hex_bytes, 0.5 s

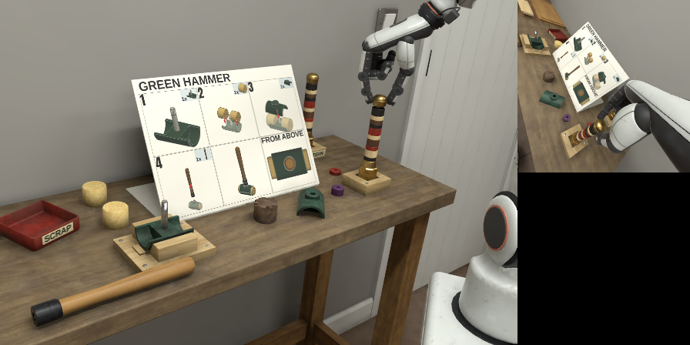R 304 330 1226, 0 100 0, -95 0 31, 13, tips 13 40 177, 28 86 179, 9 63 99, -14 59 89, -30 58 80. Base. Camera 561, 3 41 91, 100 -7 0

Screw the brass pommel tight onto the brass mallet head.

800800800800800800D888027388187CD8C5824800800800800800800800800800800800800
